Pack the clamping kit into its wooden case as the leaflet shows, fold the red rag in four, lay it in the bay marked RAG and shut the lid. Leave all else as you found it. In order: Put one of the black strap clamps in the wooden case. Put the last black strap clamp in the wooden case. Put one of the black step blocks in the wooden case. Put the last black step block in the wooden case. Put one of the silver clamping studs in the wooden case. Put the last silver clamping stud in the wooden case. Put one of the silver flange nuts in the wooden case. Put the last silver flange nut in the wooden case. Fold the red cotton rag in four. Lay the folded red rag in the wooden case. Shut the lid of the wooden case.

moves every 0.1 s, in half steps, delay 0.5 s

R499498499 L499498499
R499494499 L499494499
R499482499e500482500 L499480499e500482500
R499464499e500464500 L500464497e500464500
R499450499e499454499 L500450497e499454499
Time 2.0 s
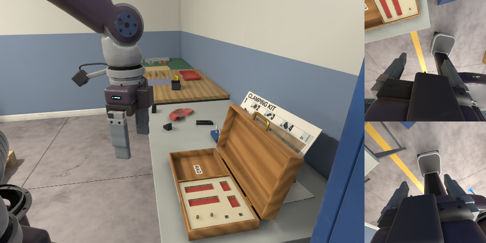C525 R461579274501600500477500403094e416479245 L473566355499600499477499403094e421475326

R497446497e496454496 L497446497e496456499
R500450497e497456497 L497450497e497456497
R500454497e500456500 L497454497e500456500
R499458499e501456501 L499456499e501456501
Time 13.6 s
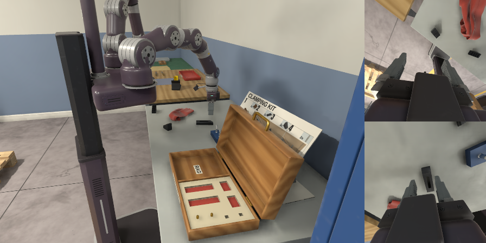C525 R541630562500600500491500400049e510526521 L438588614500600500558500419094e430468584

hold
R484520497500498500500
R470540494
R463552493500496500500
R464550495
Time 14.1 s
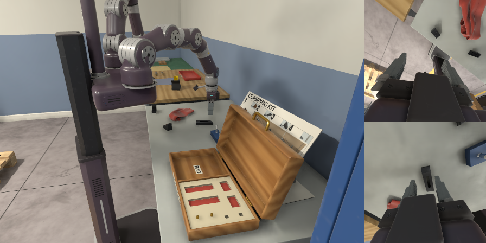C525 R540629561500600500491500400049e510526521 L438588614500600500558500419094e430468584

R476546494
R490536496
R497522497
R499508499
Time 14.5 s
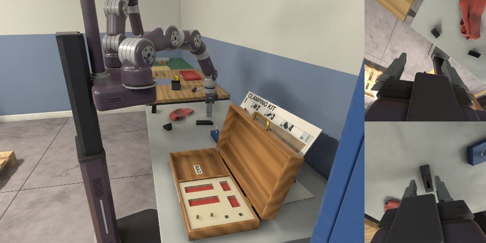C525 R536635561500600499493499400049e508530522 L438588614500600500558500419094e430468584

hold
hold
R498500496501500499460
R498502496501500499460
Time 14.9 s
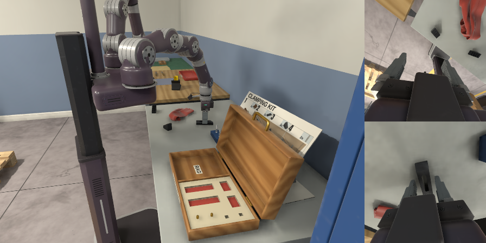C525 R532644561500600499494499400049e507536523 L438588614500600500558500419094e430468584

R500500497500500500460
R500500497500500500490
R499500499500500500490
R499500499501500501490
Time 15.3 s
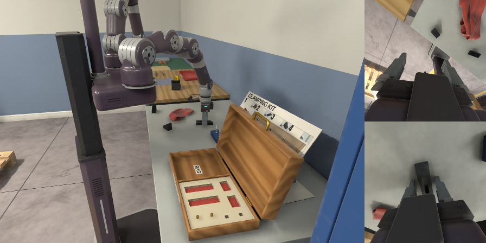C525 R532645561500600500494500400047e507536523 L438588614500600500558500419094e430468584

hold
hold
R500464497
R500428497
R501400496
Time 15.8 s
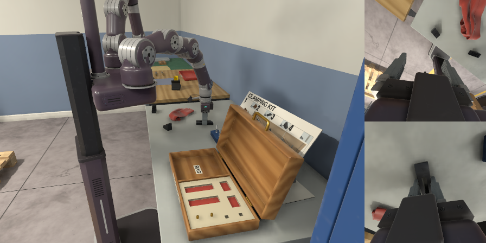C525 R532645561500600500494500400029e507536523 L438588614500600500558500419094e430468584

R496398483
R495416461499496499500
R492446434497494500500
R490472410499494501500
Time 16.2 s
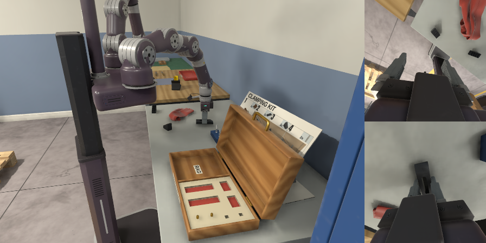C525 R532639561500600501494501400029e507529523 L438588614500600500558500419094e430468584

R488484394499494501500
R486492385500494500500
R486492385500494500500
R484494383499492501500
